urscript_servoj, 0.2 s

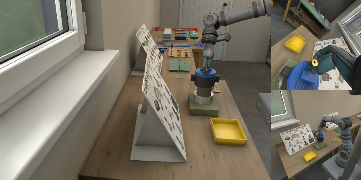R joints -10 10 -22 101 42 75 -103, 443 40 205, 0 -1 -100, 21 98 -1, 27, tips 13 20 104, 18 59 105, 3 60 105. Torso joints 573. Base. Camera 573 1120 575, 16 -90 -40, -99 -17 -1
servoj([-0.1731, 0.1685, -0.3813, 1.7604, 0.7340, 1.3013, -1.7932])
rq_move(171)
set_thumb([0.013, 0.020, 0.104])
set_index([0.018, 0.059, 0.105])
set_middle([0.003, 0.060, 0.105])
set_torso([0.573])
set_base([0.000, 0.000, 0.0000])

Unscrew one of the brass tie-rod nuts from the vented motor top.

servoj([-0.2354, -0.0755, -0.3488, 2.0238, 0.6141, 0.8416, -1.2017])
rq_move(164)
set_thumb([0.013, 0.018, 0.105])
set_index([0.018, 0.060, 0.105])
set_base([0.000, 0.000, -0.0007])
